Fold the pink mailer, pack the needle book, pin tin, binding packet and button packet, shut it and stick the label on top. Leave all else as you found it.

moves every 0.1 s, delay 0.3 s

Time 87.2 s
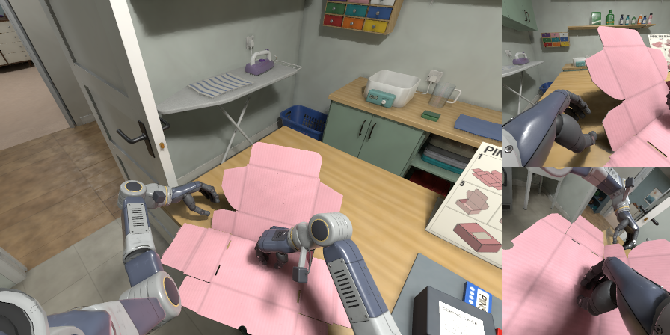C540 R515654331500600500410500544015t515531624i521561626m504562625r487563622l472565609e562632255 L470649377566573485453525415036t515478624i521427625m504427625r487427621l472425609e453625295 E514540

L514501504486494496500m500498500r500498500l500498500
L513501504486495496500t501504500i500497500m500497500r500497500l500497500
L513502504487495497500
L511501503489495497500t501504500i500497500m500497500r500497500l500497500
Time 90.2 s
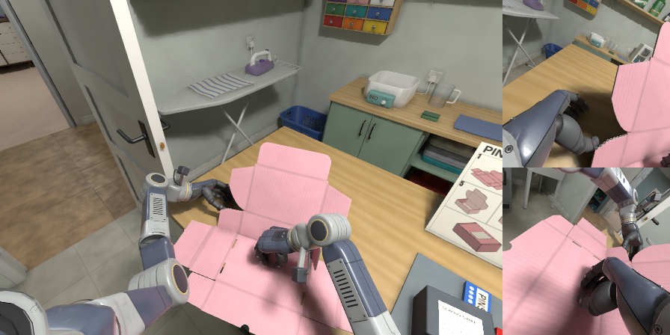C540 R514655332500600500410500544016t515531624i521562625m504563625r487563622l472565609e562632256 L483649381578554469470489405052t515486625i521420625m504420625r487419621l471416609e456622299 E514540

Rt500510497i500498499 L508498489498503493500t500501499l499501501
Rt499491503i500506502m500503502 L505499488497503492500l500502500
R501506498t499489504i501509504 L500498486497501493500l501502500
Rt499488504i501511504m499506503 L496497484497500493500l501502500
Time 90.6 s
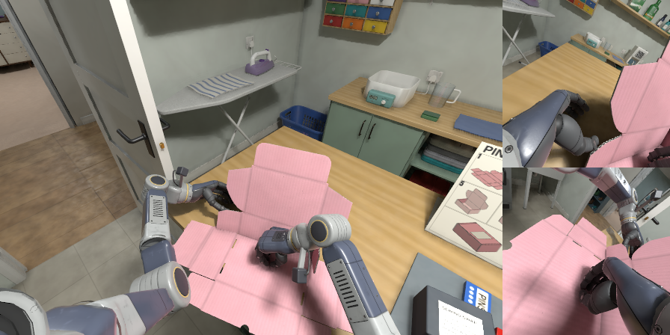C540 R514656332500600500410500544000t516542621i521555622m504558623r487563622l472565609e562632255 L485648377581546464465489407051t515486624i521420625m504420625r487419621l467417609e457623298 E514540

R501508498t499487504i501511504m499506503 L495497484497499493500l504499500
Rt499487503i501512503 L496498485498499494500t501502500
Rt498486503i500512503m500506503 L498498485498500495500t501503501l503498500
R501508497t498485503i500513503 L500498485498500496500t501504501i500499501m500499500r500499500
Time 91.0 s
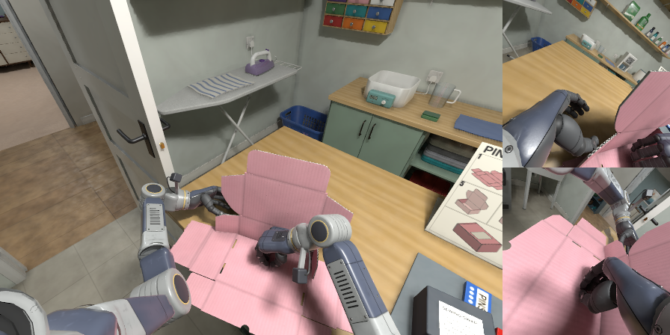C540 R514656332499600501410499544005t516539622i521557624m504560624r487563622l472565609e562632255 L484647371585536462464489408051t515486624i521420625m504420625r487419621l469418610e457625294 E514540

Rt498485503i500513503 L503497485l501499500
Rt498486503 L507497486500500499500t501506500i500498500m500498500r500498500l500498500
Rt498486503m500505502l500499500 L510496488
R501508498i501510502 L512496490t502504500i499500500m500501500r500500501l500501500
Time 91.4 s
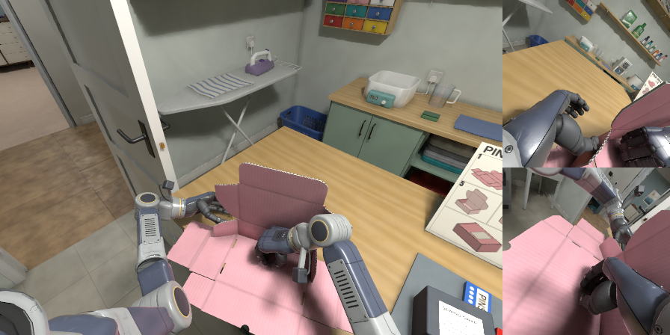C540 R514655332499600501410499544012t515534624i521561625m504562625r487563622l472565609e562632255 L484646364587530462463489408052t514486624i521419626m504419625r487419621l472416609e458629289 E514540

Rt499487502 L513497491m500501500r500501500
L513499490t501499500i500501500m501500500r500505500l500505500
Ri500505501 L513500489t501493500i500503500m500501500
Rm500502500 L513501489t500488500i500505500m500502500r500504500l500504500
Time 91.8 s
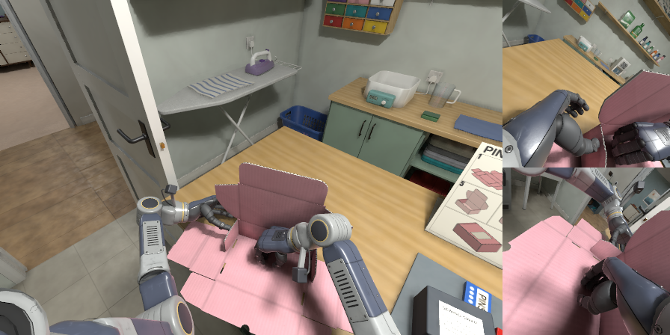C540 R514655332499600501410499544019t515531625i521566626m504564626r487563622l472564609e563632256 L489644360587530462463489408056t515490624i521418626m504419625r487418622l473416609e460631284 E514540

R502508497i500503500 L513501490t500487499i500506500m500503500r500503500l500503500
Rm499501500 L513501492t500491499i500505500m500504500r500504500l500504500
Rt499490501i500502500m500499499 L514501495t500497500r500504500l500504500
Rt499491501i501500500m500498499 L513501498t500498500i500504500m500505500r500505500l500505500
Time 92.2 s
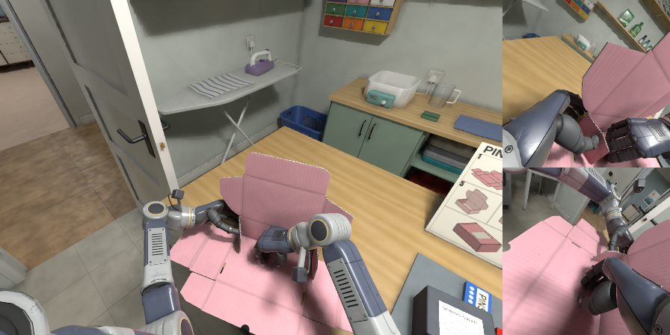C540 R514655332499600501410499544021t515530625i521566626m504565626r487563622l472564609e562632256 L494644356587530462463489408043t515480624i521423626m504420625r487423622l473421609e462633278 E514540

Ri500499500m500497499 L510501500t500497500i500504500r500505500l500505500
Ri500498500 L506501500t500496499i500504499m500504499r500505500l500504500
Rt499493502i500497500 L503500499t500496499i500504499m500503499r500504500l500504500
Ri500496499 Lt500496500m500503500r500503500
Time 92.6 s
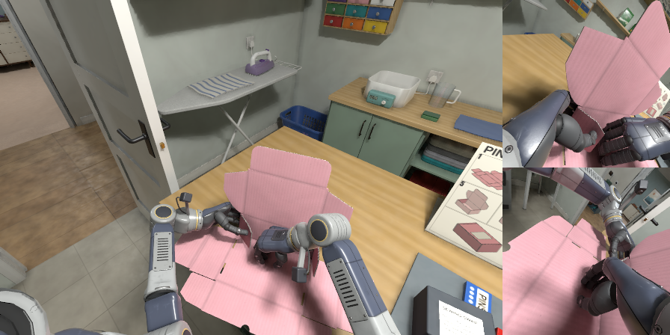C540 R514655332500600500410499544021t515529625i521567626m504564625r487563622l472564609e563632256 L499645355588529462463489408035t515476624i521427626m504426625r487429622l473427609e463634275 E514540

Rt499494501i500496499 Lt500496499i500504499
Ri500497499 Lt501495499i500505499m500502500l500501500
Lt501494499i500506500m500503500r500502500l500502500
Rt500493501 Lt501494499
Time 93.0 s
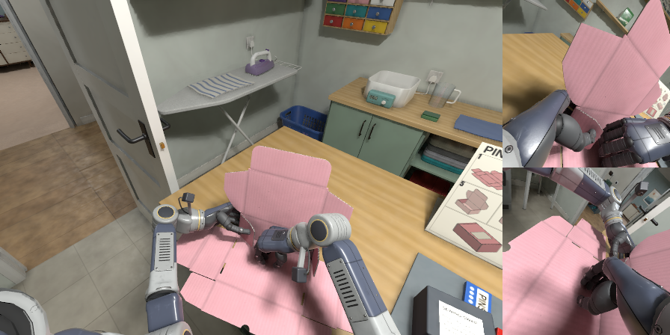C540 R514655332500600500410500544018t515530625i521563625m504562625r487563622l472564609e562632256 L500645355588529462463489408029t515473623i521429625m504429625r487433622l473430609e463634275 E514540

Li500505499l500502500
Rt500494501 Lt500495499i500506499m500503500r500502500l500503500
Li500506499r500502500
Lr500502500
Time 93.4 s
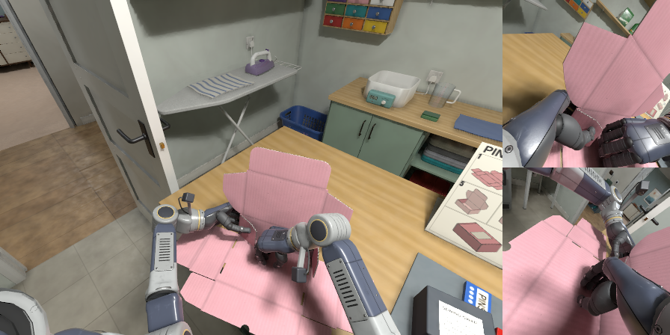C540 R514655332500600500410500544017t515530624i521562625m504562625r487563622l472564609e562632256 L500645355588529462463489408021t516468623i521432625m504432625r487435622l473432610e463634275 E514540

Lt500496499i500505499m500502499r500502500l500502500
Rt500494502 Lt500496499r500502500l500502500
R501508498 L500500500i500504499m500502499r500502500
Lm500501500l500501500
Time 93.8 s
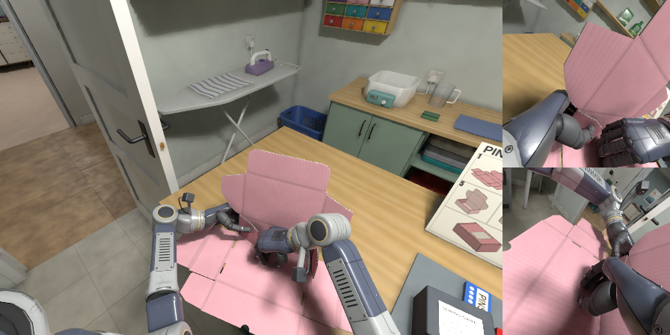C540 R514655332500600500410500544017t515531624i521562625m504562625r487563622l472564609e562632256 L500645354588529462463489408016t515466622i521436625m504434625r487437622l473435610e462634275 E514540

Lt500497500i500504499
Rt499495501 L500501500m500501501r500501500l500501500
Li499505499
Lt500497499m500502500r500502500l500502500
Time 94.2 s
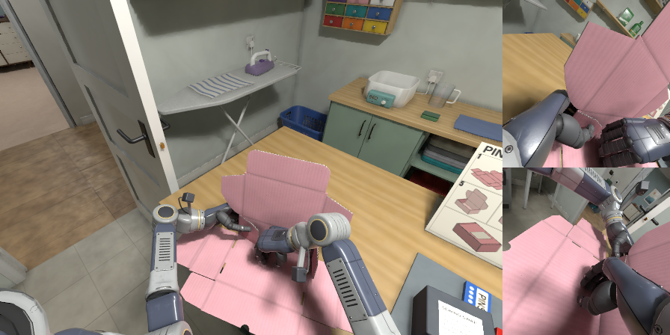C540 R514655332500600500410500544017t515531625i521562625m504562625r487563622l472564609e562632256 L500645355588529462463489408013t515464622i521437625m504436624r487439622l473437609e462634275 E514540

Lt500497499i500505499
Lt500496499m500502499r500502500l500502500
Rt499496501 Li500504499
Lm500501500
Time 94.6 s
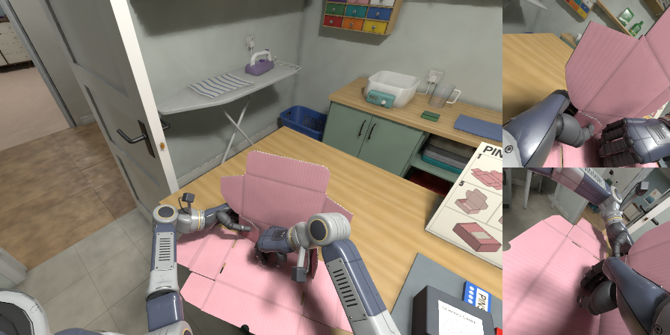C540 R514655332500600500410500544017t515531625i521562625m504562625r487563622l472564609e562632256 L500645355588529462463489408010t516463622i521439624m504438624r487440622l473438609e462634276 E514540

Lr500502500
Li500504499m500501500l499501500
Lr500502499
L497499499t500499500i500501500r500501499l500501500
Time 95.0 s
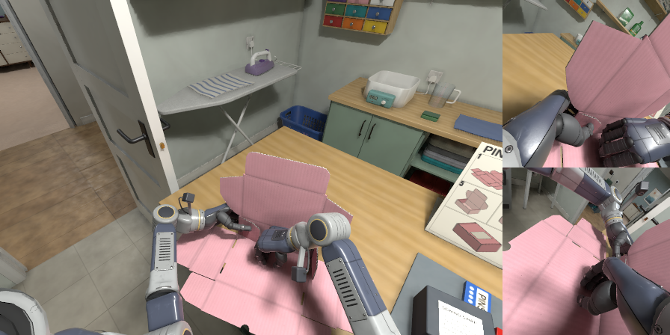C540 R514655332500600500410500544016t515531625i521562625m504562625r487563622l472564609e562632256 L500645355588529462463489408007t516461622i521440624m504439624r487441622l473439609e462634276 E514540

L492499499t500499500i500499500r500499500l501500500
Rt499497501 L485499502500499500500t500501500i500498500m500498500r500498500l501498500
L479498506t500500499i500499500m500499500r501500500
L474497511m500499500r500501500
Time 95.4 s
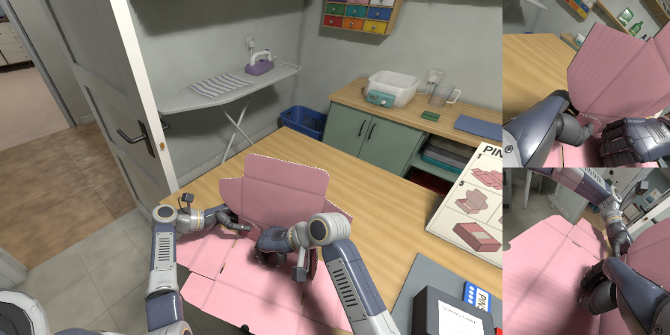C540 R514655332500600500410500544016t515531625i521562625m504562625r487563622l472564609e562632256 L498645355588529462463489408007t516462622i521440624m504440624r487440622l473440609e462634276 E514540

L472497515t500499500
L470496514t500511501i500491500m500491500r500488500l500491500
L468495509t500518502i500485501m500488501l500487501
L470494502502500502500t500514502i500489501m500491501r500491499l500491500
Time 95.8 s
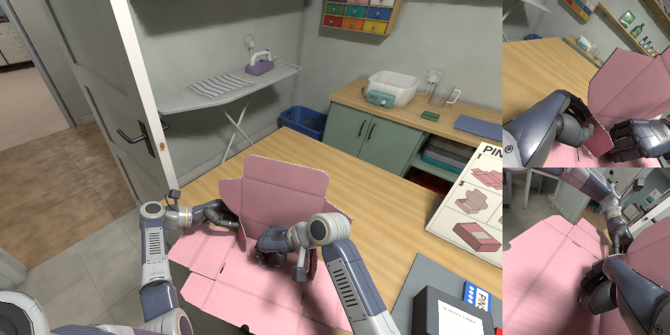C540 R514655332500600500410500544016t515531625i521562625m504562625r487563622l472564609e562632256 L487644359588529462464489407009t516462622i521439624m504438624r487440622l473438609e460632283 E514540

R501508497 L475492495506500503500t500511502i500491501m500491501r500491499l499490500
Rt499497500 L481492488510500504500t500508501i500495500m500494500r500492500l499492499
L485492483513499505500t500508500i500492500m500491500r500491500l499487500
L488491480515499506500t500506500i500495500m500495500l500494499
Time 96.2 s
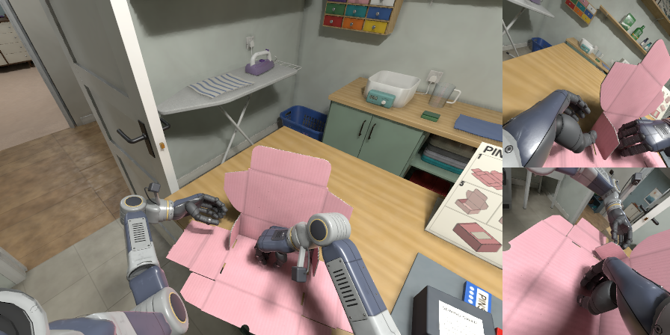C540 R514655332500600500410500544016t515531625i521562625m504562625r487563622l472564609e562632256 L474642361587533464464492407038t515478624i521425626m504426625r487428622l473426610e456629288 E514540

L489491479515499507500t500507500i500494500m500493500r500494500l500492499
Rt499498501 L488492479515500507500t500507500i500495500m500495500r500494500l500497499
L488492479515500506500t500509500i500494500m500493500r500493500l500492498
L488492479515499506500t500507500i500494500m500494500r500494500l500496499
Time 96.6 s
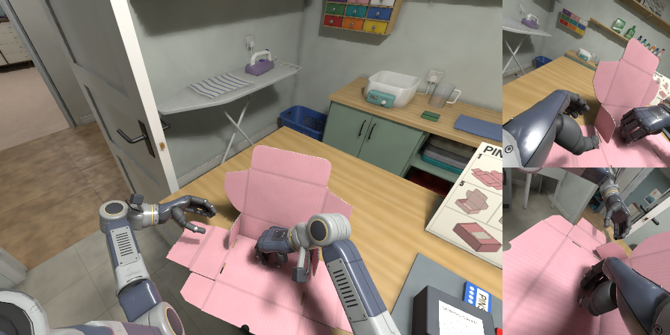C540 R514655332500600500410500544016t515531624i521562625m504562625r487563622l472564609e562632256 L468639353584548474466509406054t515487625i521418626m504418625r487418622l473415609e456633280 E514540

L488493478515499506500t500506500i500495500r500497500l500499500
L488493478515500506500t500507500i500493500m500493500r500493500l500495499
Rt500497501 L488493479515500506500t500505500i500496500m500498500r500497500l500498499
L489493479516500506500t500507500i500493500m500493500r500491500l500493497
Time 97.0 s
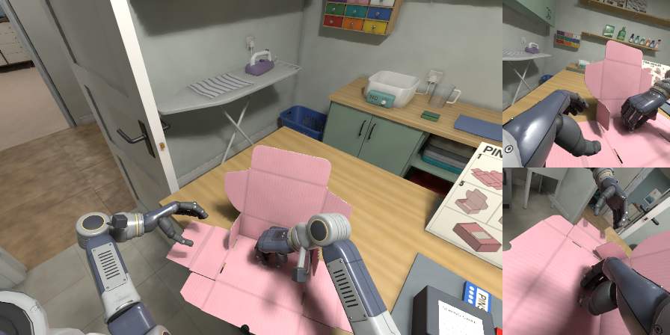C540 R514655332500600500410500544016t515531624i521562625m504562625r487563622l472564609e562632256 L462636344579561488465528410071t515496625i521410626m504410625r487411622l472408608e456636270 E514540

L491494478516499506500t500503500i500498500m500498500r500497500l500499500
L495497475515499504500t500505500i500495500m500494500r500493500l500497499
L502501471515499502500t500502500i500499500m500497500r500498500l500498499
L507504469516498500500t500504500i500496500m500495500r500495500l500496498
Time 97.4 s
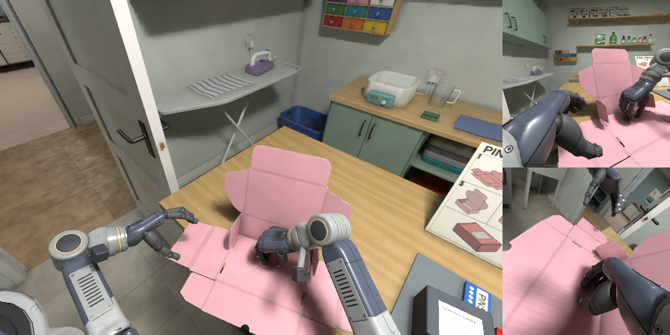C540 R515655332500600500410500544016t515531624i521562625m504562625r487563622l472564609e562632256 L456633334571570508463547420085t515504625i521403626m504404625r487403622l472403606e456638261 E514540

L510505468517498499500t500501500m500498500r500498500
L511505467517498499500t500503499i500496499m500496500r500496500l499495498
L511505467516498499500
Rt500498501 L508504476512498500500e503484460
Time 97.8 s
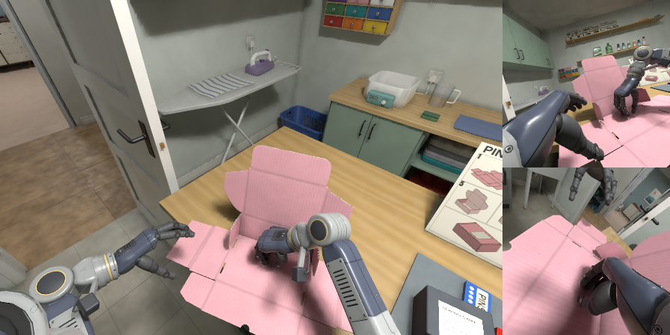C540 R515655332500600500410500544016t515531624i521562625m504562625r487563622l472564609e562632256 L459635323570567525464563432093t515507624i521399626m504400625r487399622l473401605e457636238 E514540

L504502490t500501500e495491479
Le490496491
Rt501497501 L501501499500501499500t500501500i500499500m500498500r500498500l500499499e490496492
L504503487506500499500e498489481
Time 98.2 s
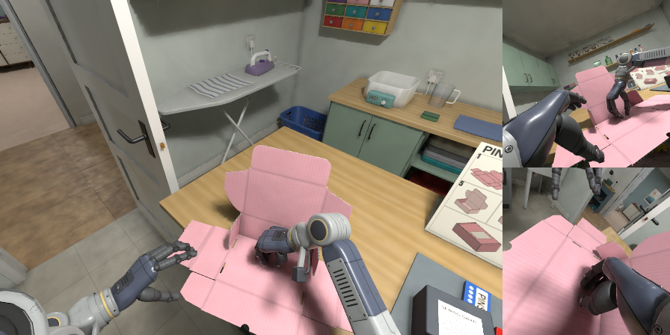C540 R514655332500600500410500544015t515532624i521562625m504562625r487563622l472564609e562632257 L462636313569561538466574443096t515509624i521397625m504397625r487396622l472398603e458630220 E514540

L508504475512498500500e508482471
L506503480510498500500t500501500e504485477
Le493492488
Le487495493
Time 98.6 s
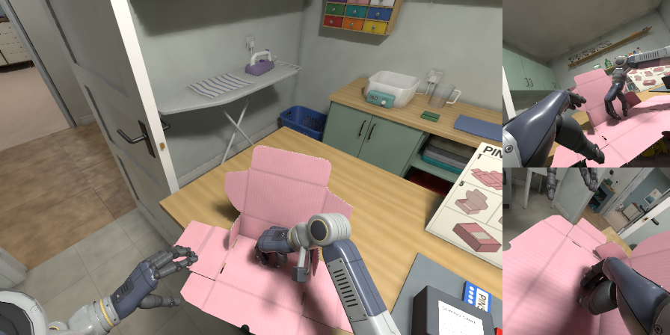C540 R515655332500600500410500544015t515532624i521562625m504562625r487563622l472564609e562632256 L464637307569556545467580451096t515510624i522396625m504395625r487394622l472397602e457625211 E514540

L502501497502500500500t500502500i500499500m500499500r500499500l500499500e490493491
R500509498 L506503483508499500500e502487484
R501508498t500497501 L511508475512498500500i500498500m500499500e508483480
L517514479511499500500m500499500e503486484
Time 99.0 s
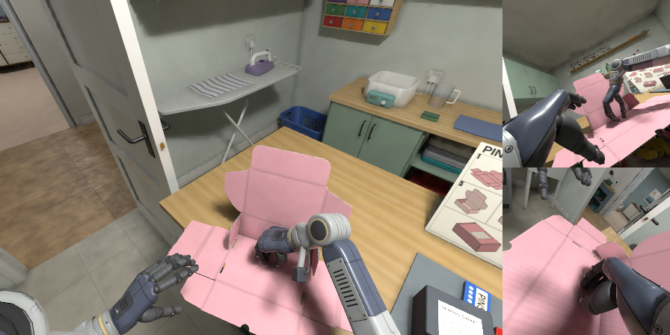C540 R515655332500600500410500544016t515531624i521562625m504562625r487563622l472564609e563632256 L465637306569555547467582453096t515511623i521396625m504395625r487394622l472396602e454622206 E514540

L521520487509500499500e501492492
L523524493506500499500e502498499
L524525497505500500500e499501501
Rt500496501 L523524501504500500500e497505505
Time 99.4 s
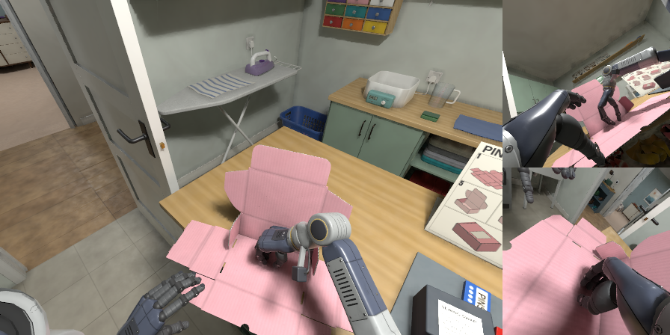C540 R515655332500600500410500544015t515532624i521562625m504562625r487563622l472564609e562632257 L471643298569546557468589467096t515512623i522394624m504394625r487393622l472396602e456616200 E514540

L521520507503500500500e503509510
L517514517e506514515
L513509523e503515517
L509506521
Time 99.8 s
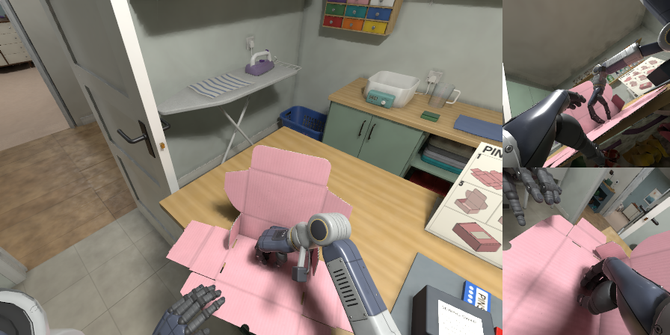C540 R515655332500600500410500544015t515532624i521562625m504562625r487563622l472564609e562632257 L482653298569542560469591472096t515512623i522394624m504394625r487393622l472396602e456618202 E514540

L505503514
L502501506
hold
L500500500
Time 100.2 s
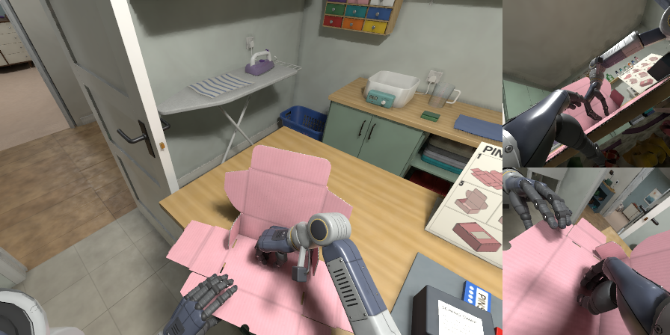C540 R515655332500600500410500544015t515532625i521562625m504562625r487563622l472564609e562632256 L486656307569542560469591472096t515512623i522394624m504394625r487393622l472396602e457623208 E514540

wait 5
Rt499496500
hold
hold
hold
R501508498
hold
hold
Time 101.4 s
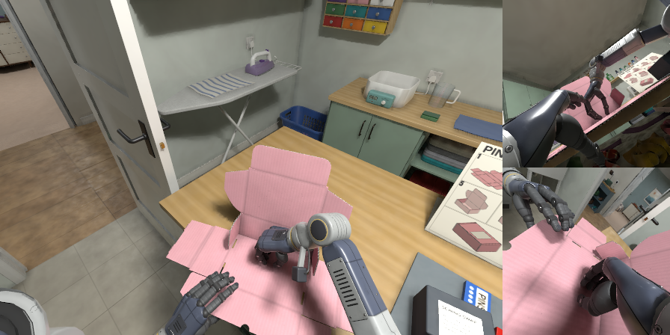C540 R514655332500600500410500544016t515531624i521561625m504562625r487563622l472564609e562632256 L486656307568542560469591472096t515512623i522394624m504394625r487393622l472396602e457623209 E514540

Ri499501501
Rt500497502
hold
hold
Rt500497501i500502500
hold
hold
R500509498i501501500
hold
R500508498
Ri500499500
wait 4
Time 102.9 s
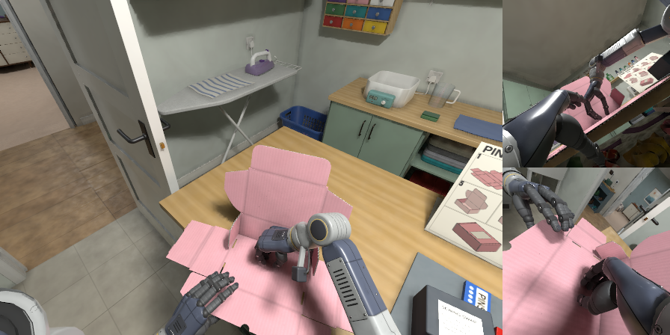C540 R514655332500600500410500544016t515531624i521562625m504562625r487563622l472564609e562632257 L486656307568542560469591472096t515512623i522394624m504394625r487393622l472396602e457623209 E514540

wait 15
L499497500
L498493500
Rt500496500 L497490500500499501500
L496487500499499501500
R501508498 L497485501499498501500
Rt500497501 L499485501499498502500
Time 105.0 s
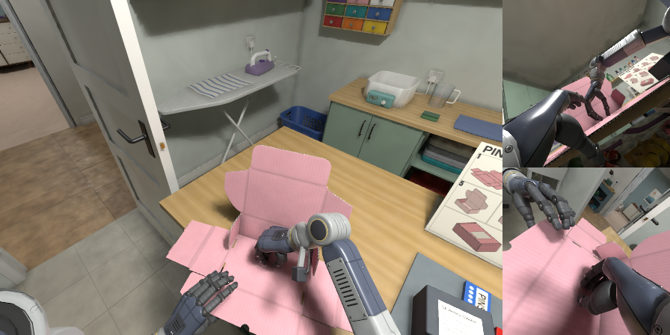C540 R514655332500600500410500544016t515531624i521562625m504562625r487563622l472564609e562632257 L485653307568542560468591472096t515512623i522394624m504394625r487393622l472396602e457622207 E514540

L501484501498498502500
Rt500498501 L502483502498497502500t499497501e494491490
R501508498 L503483504499497502500e493492491
L503484506499497502500t499494502
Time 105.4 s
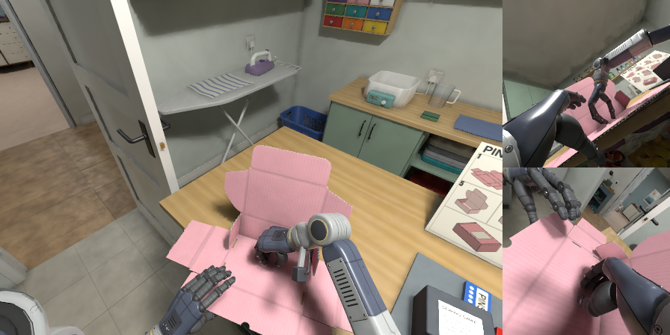C540 R514655332500600500410500544016t515531624i521562625m504562625r487563622l472564609e562632256 L484648307565545561467589469096t516515622i522394624m504394625r487393622l472396602e458619204 E514540

Rt501498501 L504485508498497502500t499493502
L504486509497496502500
Rt501499501 L505488510497496503500t499495501
L506489511498496503500t499497501
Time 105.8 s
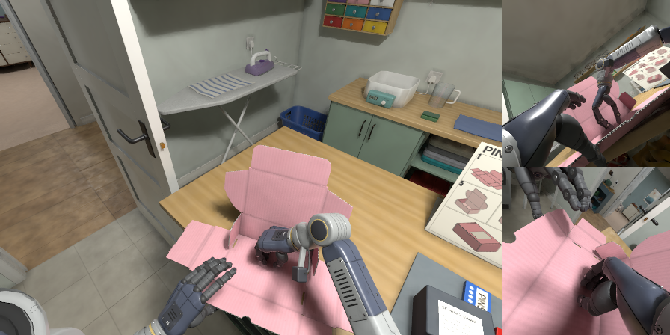C540 R515655332500600500410500544016t515531624i521562625m504562625r487563622l472564609e562632256 L485640310561549563466587465096t515515621i522394624m504394625r487393622l472396602e457617201 E514540

L506490512498495502500t498499500
L505492513497495502500t499500500
Ri499500500 L505494514497496503500t499500500
L506495515497496503500
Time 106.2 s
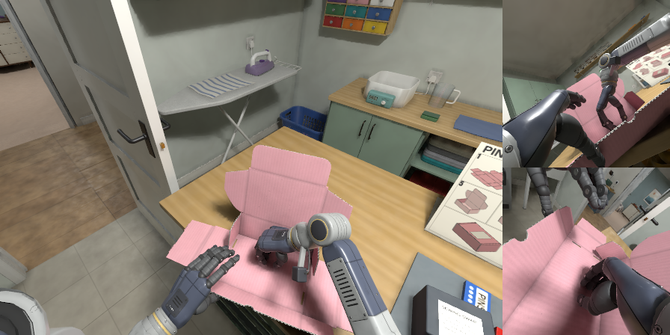C540 R515655332500600500410500544016t515532624i521562625m504562625r487563622l472564609e563632257 L487635315554554564465584459096t514516621i522394624m504394625r487393622l472396602e457616200 E514540

L506496515497495503500
Rt501498501 L507498516497495502500
L507500516497495502500
Ri501500500 L506502516497496502500
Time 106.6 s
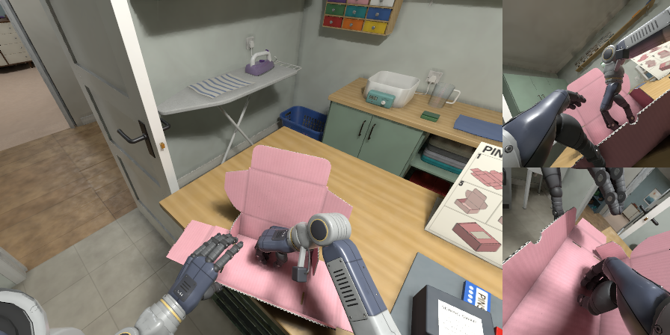C540 R515655332500600500410500544016t515532624i520562625m504562625r487563622l472564609e562632257 L489633321547560565465580452096t514519619i522394624m504394625r487393622l472396602e455617202 E514540

L506504516498496502500
L506505516498495502500e492509512
L505507515498495502500e489509513
R500509498t501497501 L505509515498496501500t500497501e494509513
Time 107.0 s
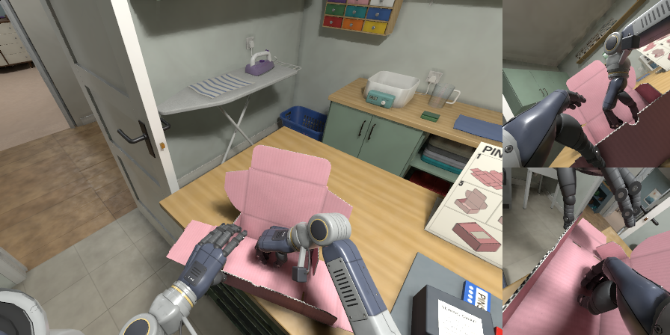C540 R515655333500600500410500544015t515532624i521562625m504562625r487563622l472564609e562632257 L491633327542564565465577446096t514519619i522394624m504394625r487393622l472396602e453621206 E514540

L504511515497496501500
L504511514497496502500
L504513512498497502500t501498501
L504514511498498501500
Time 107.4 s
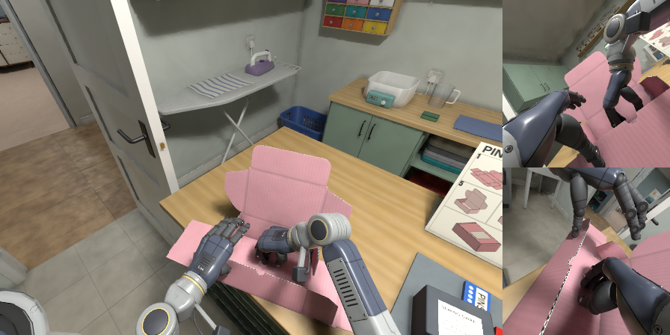C540 R515655332500600501410500544015t515532624i521562625m504562625r487563622l472564609e562632257 L493637334535568565468573440096t514518619i522394624m504394625r487393622l472396602e450625211 E514540

R500508498t501496501 L503512508498499501500
Rt502496501 L503513507499499501500
L503512507500500500500
R500509500
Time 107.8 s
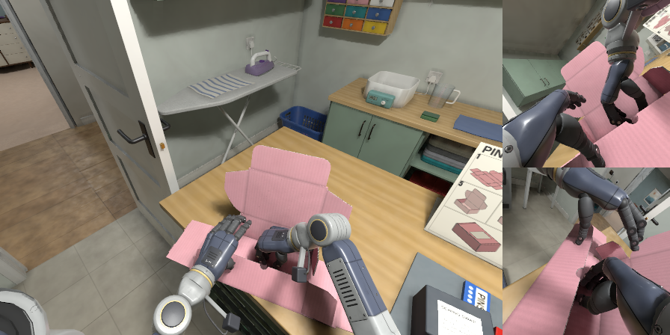C540 R515656333500600501410500544015t514533624i521562625m504562625r487563622l472564609e562632257 L494640338531571563468570436096t514518619i522394624m504394625r487393622l472396602e454627214 E514540

Rt503495501i499499500
R500510500
Rt504495501
Lt500501500
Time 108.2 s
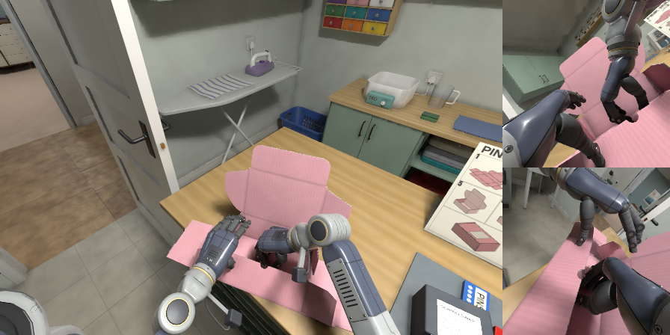C540 R515656333500600501410500544015t514533624i521562625m504562625r487563622l472564609e562632257 L493640338530573562469569435096t515516620i522394624m504394625r487393622l472396602e456627215 E514540

hold
Ri500501500
Rt505495502
hold
Rt505495502i501501500
Lt499501500
R500510499t505494501
hold
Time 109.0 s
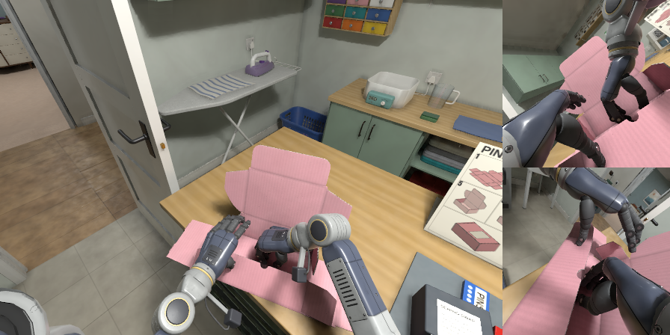C540 R515655333500600501410500544015t515532624i521562625m504562625r487563622l472564609e562632258 L493640338530573562469569434096t515515621i522394624m504394625r487393622l472396602e456627215 E514540

hold
Rt505494502 L504506504
Ri499500500 L503503501
L501498497504501499500
L498493491505502498500
R500509497 L496490487
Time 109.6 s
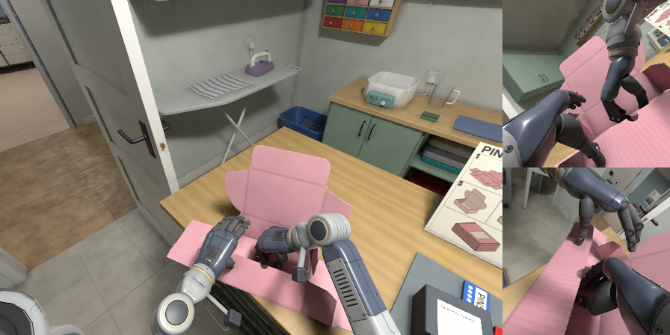C540 R515655333500600501410500544015t515532624i521562625m504562625r487563622l472564609e562632257 L493640337529573562469569434096t515514621i522394624m504394625r487393622l472396602e456626213 E514540

L495490483503502499500
Rt502494501 L494494481e486486483
R500508496 L493498480e489484482
L493501481499500501500e492483482
